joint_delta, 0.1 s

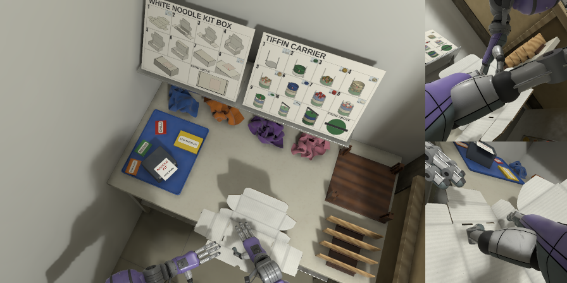R joints 61 29 -49 111 44 -70 8, 465 0 841, -1 5 -100, 64 77 3, 66, tips 67 68 92, 27 144 96, 4 154 102, -17 145 98. L joints -12 51 -9 137 12 -16 19, 336 144 833, 42 -28 -86, -71 50 -50, 96, tips 122 -3 33, 27 -144 97, 4 -153 102, -18 -145 98. Torso joints 421. Base. Camera 276 47 2332, 33 20 -92, 50 -86 -1

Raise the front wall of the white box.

R565501482423642508321499t500500500i501500500m500500500r500500499 L423285458503362533427500t500502499i501500500m500500500 T501 B500500500
